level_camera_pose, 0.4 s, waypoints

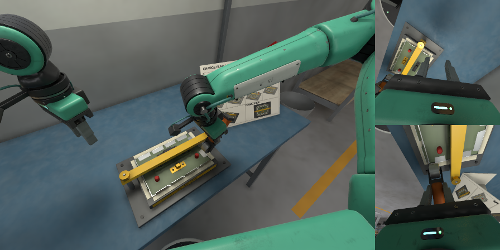R 87 385 325, 31 93 20, -55 0 84, 28. L -257 285 246, 0 100 0, -86 0 51, 41. Base. Head -10 45. Camera 1396, 0 71 70, 100 0 0
R522596331531593520445500584028 L436571311500600500414500551041 B500500500 E500500

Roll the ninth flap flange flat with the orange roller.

R521592331520597513445500584000 L436571312
